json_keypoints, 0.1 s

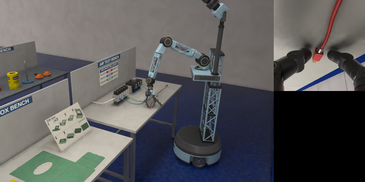R 633 393 24, -5 44 -90, -99 -11 0, 27, tips 0 -26 176, 30 125 157, 0 25 178, -30 122 159. Base. Camera 537 3015 1247, 9 -92 -37, -99 -10 2
{"arm": {"points": [638.5, 340.7, 131.8, 656.5, 396.2, 24.3, 609.4, 390.7, 24.0], "thumb": [0.0, -26.1, 175.6], "index": [30.3, 124.5, 156.9], "middle": [0.0, 24.6, 178.1], "ring": [-30.3, 122.1, 159.3]}, "base": [0.0, 0.0, 0.000]}

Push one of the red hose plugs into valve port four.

{"arm": {"points": [637.2, 340.8, 130.6, 651.6, 395.6, 23.1, 612.4, 391.4, 22.9], "thumb": [0.0, -22.1, 175.6], "index": [30.3, 123.9, 157.7], "middle": [0.0, 19.6, 178.1], "ring": [-30.3, 125.1, 157.3]}}
